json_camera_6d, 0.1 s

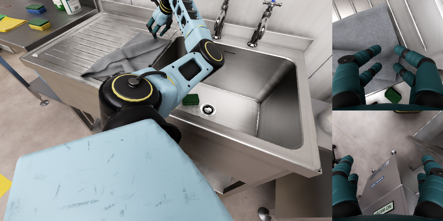R 427 302 110, 0 60 80, -34 -75 56, 112, tips 19 -66 131, 19 66 131, -19 66 131, -19 -66 131. L -47 -379 713, -34 20 92, 74 -54 40, 21, tips 19 18 131, 19 -18 131, -19 -18 131, -19 19 131. Camera 1302, 0 -59 -80
{"right": {"position": [0.427, 0.302, 0.110], "rotation": [-0.940, 0.275, -0.204, -0.342, -0.754, 0.561], "gripper": 0.112, "thumb": [0.019, -0.066, 0.131], "index": [0.019, 0.066, 0.131], "middle": [-0.019, 0.066, 0.131], "ring": [-0.019, -0.066, 0.131]}, "left": {"position": [-0.047, -0.379, 0.713], "rotation": [-0.577, -0.816, -0.036, 0.741, -0.542, 0.396], "gripper": 0.021, "thumb": [0.019, 0.018, 0.131], "index": [0.019, -0.018, 0.131], "middle": [-0.019, -0.018, 0.131], "ring": [-0.019, 0.019, 0.131]}}

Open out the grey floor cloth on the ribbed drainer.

{"right": {"position": [0.426, 0.302, 0.110], "rotation": [-0.940, 0.275, -0.204, -0.342, -0.755, 0.560], "gripper": 0.112, "thumb": [0.019, -0.066, 0.131], "index": [0.019, 0.066, 0.131], "middle": [-0.019, 0.066, 0.131], "ring": [-0.019, -0.066, 0.131]}, "left": {"position": [-0.044, -0.373, 0.717], "rotation": [-0.558, -0.829, -0.013, 0.764, -0.520, 0.381], "gripper": 0.021, "thumb": [0.019, 0.019, 0.131], "index": [0.019, -0.019, 0.131], "middle": [-0.019, -0.018, 0.131], "ring": [-0.019, 0.019, 0.131]}}
